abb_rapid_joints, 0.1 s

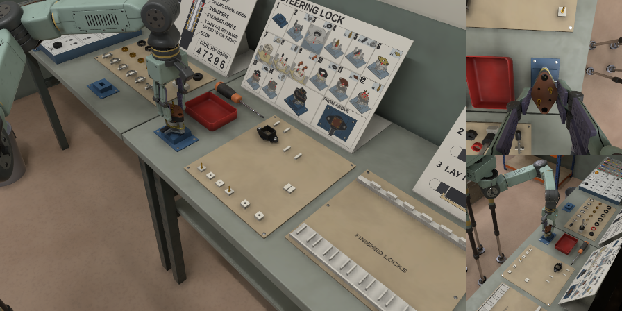R joints -55 100 77 113 76 97 35, 665 -20 92, 0 -1 -100, -100 7 0, 42. Torso joints 601. Base. Camera 154 -678 682, 55 49 -68, 66 -75 0
MoveAbsJ [-55.2,99.6,77.5,112.8,75.9,97.4,34.6], vmax, fine, tool0;
g_MoveTo 42.1;
Set_torso [600.8];
Set_base [0.0,0.0,0.0];

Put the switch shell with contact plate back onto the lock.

MoveAbsJ [-55.2,99.2,78.0,113.1,76.4,97.1,34.6], vmax, fine, tool0;
g_MoveTo 33.3;
Set_base [-0.1,0.0,0.0];
